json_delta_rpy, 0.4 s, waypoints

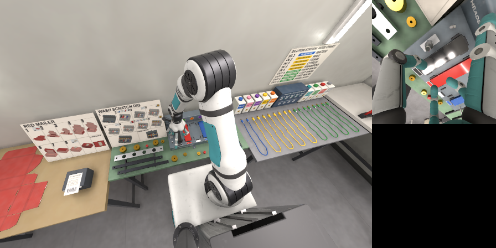R 477 108 108, 0 0 -100, -1 -100 0, 55, tips 0 -35 136, 112 -37 130, 21 29 136, -20 29 137, -112 -37 130. Base. Head -14 54. Camera 12 169 872, 56 -14 -81, -25 -97 0

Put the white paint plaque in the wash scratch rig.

{"arm": {"position": {"x": 0.5, "y": -5.8, "z": 4.5}, "rotation": {"roll": -0.1, "pitch": 0.1, "yaw": 1.0}, "grip": 0.32, "thumb": {"thumb_x": 0.0, "thumb_y": 2.0, "thumb_z": -0.9}, "index": {"index_x": -0.4, "index_y": 0.3, "index_z": -0.6}, "middle": {"middle_x": -2.0, "middle_y": -1.9, "middle_z": -1.0}, "ring": {"ring_x": 1.0, "ring_y": -2.0, "ring_z": -1.0}, "little": {"little_x": 0.1, "little_y": 0.0, "little_z": -0.9}}}
